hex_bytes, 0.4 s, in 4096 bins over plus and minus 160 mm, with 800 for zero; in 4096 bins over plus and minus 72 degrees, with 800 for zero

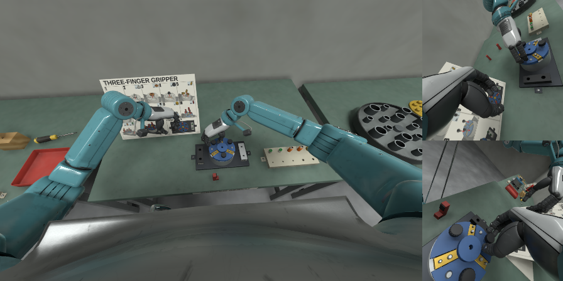R 13 548 333, 1 100 1, -99 1 -17, 27, tips 15 26 124, 24 68 125, 7 68 125. L -173 479 357, 0 100 0, -71 0 -70, 30, tips 15 -24 124, 24 -70 125, 6 -69 125. Base. Camera 650, 0 85 53, 100 0 0

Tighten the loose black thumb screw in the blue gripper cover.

7F58018047FD7F62B3D1C7FE83E8008007CE8008007CC800800800800800800800AF3800800800800800800800800800800800800
